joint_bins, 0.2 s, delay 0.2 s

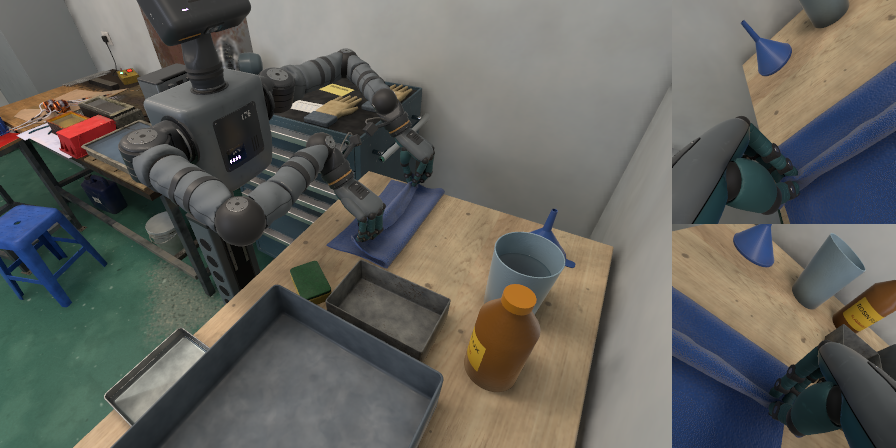R joints 83 9 -90 109 -134 97 -82, 413 61 53, 0 0 -100, 100 -2 0, 0, tips 16 38 125, 23 53 126, 4 52 126, -12 47 122, -28 49 109. L joints 71 86 -77 125 59 -58 47, 416 296 53, 0 0 -100, -100 1 0, 2, tips 14 -34 125, 21 -50 125, 3 -51 125, -12 -47 122, -27 -48 109. Torso joints 738. Camera 741 -482 628, -46 60 -65, 82 57 -6

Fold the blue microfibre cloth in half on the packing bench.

128 128 128 129 128 128 129 0 128 128 128 128 128 128 128 128 128 128 128 128 128 128 128 127 128 127 128 127 129 129 0 128 128 128 128 128 128 128 128 128 128 128 128 128 128 128 128
